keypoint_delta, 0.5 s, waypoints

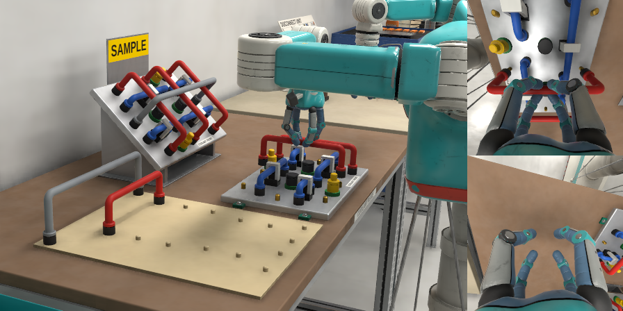R 349 324 1771, 0 100 0, -83 0 -55, 41, tips 0 -27 123, 27 0 124, 0 27 123, -27 0 123. L 163 375 1448, 0 100 0, -93 0 -35, 16, tips 0 14 122, 14 0 122, 0 -15 122, -15 0 122. Base. Camera 477, 1 27 96, 100 -3 0

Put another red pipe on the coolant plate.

R500499500500500499500501500t500501500i500500500m500500500r501500500 L500504500513500505487500495t500477485i470501477m498531477r533501474 B500500500
